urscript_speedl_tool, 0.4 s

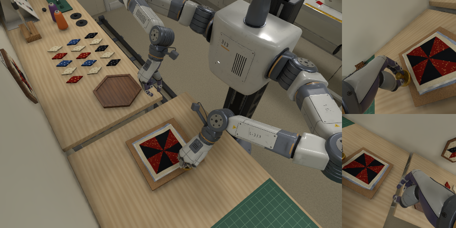R -66 710 626, 22 97 -12, -82 12 -56, 10, tips 15 28 124, 15 64 125, 6 43 74, -10 40 66, -21 39 60. L 64 782 353, 0 100 1, 81 0 59, 7, tips 15 -36 124, 25 -58 125, 6 -58 125, -10 -43 56, -22 -42 51. Base. Camera 859, 0 81 58, 100 0 0

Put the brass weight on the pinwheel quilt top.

speedl(in_tool([0.000, 0.000, 0.000, 0.00, 0.00, 0.00]), a=5) # right
rq_move(227) # right
set_thumb([0.000, 0.000, 0.000]) # right
set_index([0.000, 0.000, 0.000]) # right
set_middle([0.000, 0.000, 0.000]) # right
set_ring([0.000, 0.000, 0.000]) # right
set_little([0.000, 0.000, 0.000]) # right
speedl(in_tool([0.081, -0.027, 0.001, 0.00, 0.00, 0.00]), a=5) # left
rq_move(255) # left
set_thumb([0.000, 0.000, 0.000]) # left
set_index([0.000, 0.000, 0.000]) # left
set_middle([0.000, 0.000, 0.000]) # left
set_ring([0.000, 0.000, 0.000]) # left
set_little([0.000, 0.000, 0.000]) # left
set_base([0.000, 0.000, 0.000])
